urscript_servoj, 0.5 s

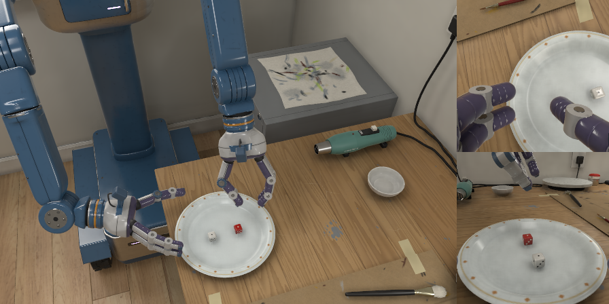R joints 91 -8 59 105 -70 -64, 660 70 67, 26 95 -16, 97 -25 7, 126, tips 0 -75 146, 12 74 147, -12 74 147. L joints 129 -1 94 4 -3 67, 686 220 116, 51 0 -86, -30 -94 -18, 29, tips 0 24 145, 12 -23 146, -12 -23 146. Torso joints 680. Camera 1182 30 823, -65 19 -73, 28 96 0
servoj([1.5872, -0.1414, 1.0217, 1.8390, -1.2279, -1.1152]) # right
rq_move(0) # right
set_thumb([0.000, -0.075, 0.146]) # right
set_index([0.012, 0.074, 0.147]) # right
set_middle([-0.012, 0.074, 0.147]) # right
servoj([2.2514, -0.0117, 1.6453, 0.0631, -0.0460, 1.1663]) # left
rq_move(196) # left
set_thumb([0.000, 0.024, 0.145]) # left
set_index([0.012, -0.023, 0.146]) # left
set_middle([-0.012, -0.023, 0.146]) # left
set_torso([0.680])

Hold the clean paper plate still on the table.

servoj([1.5868, -0.1409, 1.0228, 1.8407, -1.2271, -1.1176]) # right
servoj([2.1354, -0.0604, 1.4457, 0.0030, -0.3016, 1.2720]) # left
rq_move(194) # left
set_index([0.012, -0.023, 0.147]) # left
set_middle([-0.012, -0.023, 0.147]) # left
